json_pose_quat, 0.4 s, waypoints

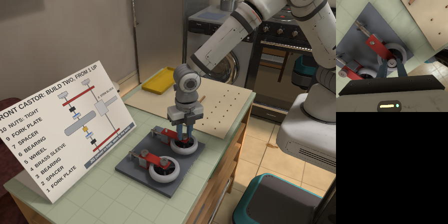R 426 424 883, 0 0 -100, -53 -85 0, 25. Camera 87 975 1453, 48 -65 -59, -81 -59 -1
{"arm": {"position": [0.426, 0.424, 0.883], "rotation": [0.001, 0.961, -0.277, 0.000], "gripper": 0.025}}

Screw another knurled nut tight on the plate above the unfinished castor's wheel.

{"arm": {"position": [0.426, 0.424, 0.882], "rotation": [0.001, 0.958, -0.285, 0.000], "gripper": 0.038}}
